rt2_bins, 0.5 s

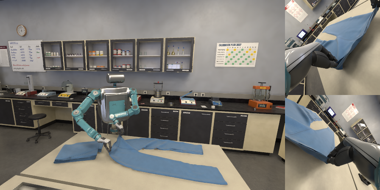R 549 -226 73, 31 21 -93, 66 66 37, 0, tips 15 37 125, 21 50 125, 4 48 125. L 319 -33 73, 13 7 -99, -86 -49 -15, 0, tips 15 -41 126, 23 -50 125, 6 -52 127. Base. Camera 1639 -512 778, -86 49 -18, 49 87 1

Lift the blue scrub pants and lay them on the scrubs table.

0 119 118 100 127 132 132 255 128 128 128 128 128 128 128 128 128 118 118 100 128 128 132 254 128 128 128 128 128 128 128 128 128 128 128 128
